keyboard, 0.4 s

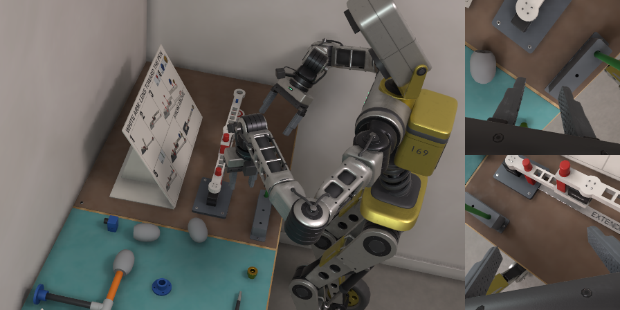R 252 1192 1448, -45 83 -34, -57 3 82, 108. L 153 1213 1198, -1 100 4, 97 0 25, 42. Base. Camera 2219, 7 68 73, 99 -10 0

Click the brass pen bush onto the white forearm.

L> d13 f2 s67 i1 e4 z3
